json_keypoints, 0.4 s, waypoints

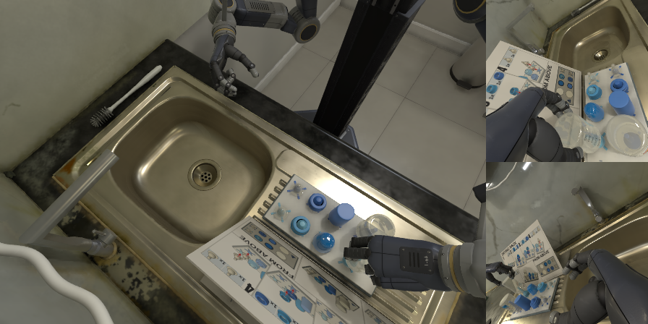R 419 -122 311, 9 97 -21, 100 -9 0, 60, tips 15 9 124, 24 84 125, 6 84 125, -9 40 66, -21 40 59. L 570 333 306, 0 0 -100, -50 87 0, 48, tips 15 -13 124, 24 -76 125, 6 -76 125, -10 -42 56, -22 -42 51. Base. Camera 748 197 835, -28 -30 -91, -66 75 -4
{"right": {"points": [408.7, -239.0, 336.2, 379.6, -118.5, 311.0, 459.0, -125.8, 310.9], "thumb": [15.0, 9.3, 124.2], "index": [24.3, 84.0, 125.2], "middle": [5.9, 84.1, 125.5], "ring": [-9.5, 39.8, 66.0], "little": [-21.4, 39.5, 59.3]}, "left": {"points": [569.9, 333.4, 426.5, 552.9, 363.1, 306.5, 586.9, 303.8, 306.5], "thumb": [14.8, -12.9, 124.4], "index": [23.5, -76.2, 125.4], "middle": [6.1, -76.3, 125.1], "ring": [-9.7, -42.1, 56.0], "little": [-22.0, -42.0, 50.8]}, "base": [0.0, 0.0, 0.000]}

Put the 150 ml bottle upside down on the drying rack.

{"right": {"points": [408.7, -239.0, 336.2, 379.4, -118.5, 311.0, 459.2, -125.8, 310.9], "thumb": [15.2, 9.6, 124.2], "index": [24.2, 84.2, 125.2], "middle": [5.8, 83.9, 125.5], "ring": [-9.5, 40.6, 65.2], "little": [-21.1, 39.6, 58.6]}, "left": {"points": [570.1, 333.3, 417.0, 556.9, 356.5, 297.0, 583.5, 310.2, 297.0], "thumb": [15.9, -31.0, 122.3], "index": [22.5, -67.0, 124.1], "middle": [6.0, -67.0, 122.9], "ring": [-9.8, -41.5, 56.6], "little": [-21.5, -41.1, 51.5]}, "base": [-0.1, -0.1, 0.000]}
